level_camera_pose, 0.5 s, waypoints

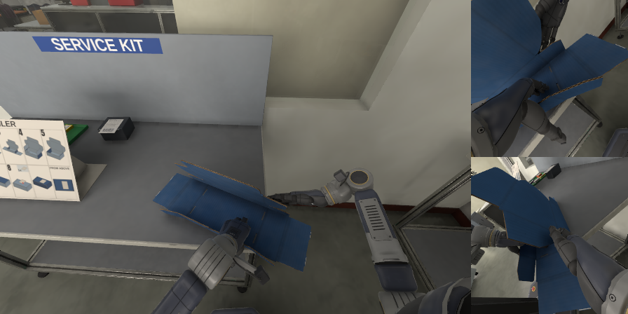R 156 541 263, -55 46 -69, -67 24 70, 30, tips 55 103 75, 27 143 97, 4 153 102, -18 145 98, -40 123 85. L 14 612 224, 2 100 5, -41 5 -91, 96, tips 15 12 123, 21 -106 124, 4 -106 125, -12 -106 122, -28 -104 103. Base. Camera 1475, 0 71 71, 100 0 0
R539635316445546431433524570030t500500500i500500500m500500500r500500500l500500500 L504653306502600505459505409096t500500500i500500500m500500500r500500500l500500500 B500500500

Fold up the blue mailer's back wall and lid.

R542631320435522427436536568029m500498502 L503656305499600499459499409089m500514502l500499500
